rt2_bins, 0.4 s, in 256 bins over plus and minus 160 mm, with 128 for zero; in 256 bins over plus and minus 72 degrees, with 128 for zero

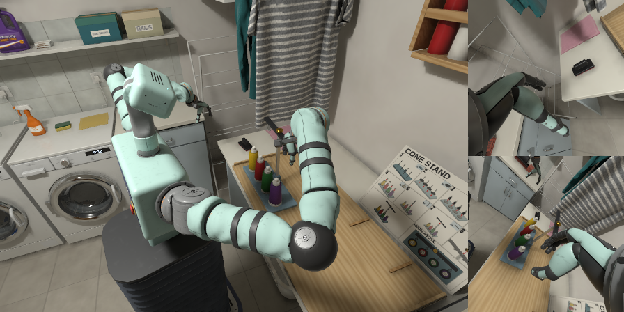R 398 -200 367, 0 1 -100, 45 89 0, 38, tips 13 14 104, 20 64 105, 6 65 105. L 382 442 228, 0 0 -100, -94 -34 0, 81, tips 13 10 103, 18 -89 104, 3 -90 105. Base. Camera -52 -673 861, 38 70 -60, 86 -51 -6

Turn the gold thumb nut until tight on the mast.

1 128 128 128 128 128 128 133 128 128 128 128 128 128 128 128 128 128 128 128 128 128 128 0 128 128 128 128 128 128 128 128 128 128 128 128
